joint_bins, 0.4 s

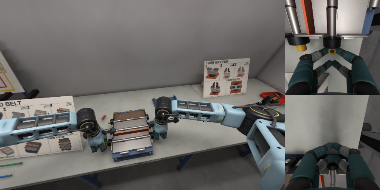R joints 71 47 -86 117 -107 87 69, 401 -145 62, 0 0 -100, -100 0 0, 0, tips 19 -5 130, 19 6 131, -19 6 130, -19 -5 131. L joints 92 47 -112 117 -98 71 -109, 399 157 49, -1 0 -100, -100 0 1, 12, tips 19 13 131, 19 -15 131, -19 -7 129, -19 6 129. Torso joints 737. Base. Camera 137 -14 595, 74 -12 -66, -16 -99 0

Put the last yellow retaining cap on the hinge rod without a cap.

128 128 128 128 128 128 128 0 128 128 128 128 128 128 128 128 128 128 128 128 130 129 129 130 129 131 129 0 128 128 128 128 128 128 128 128 128 128 128 128 128 128 128 128
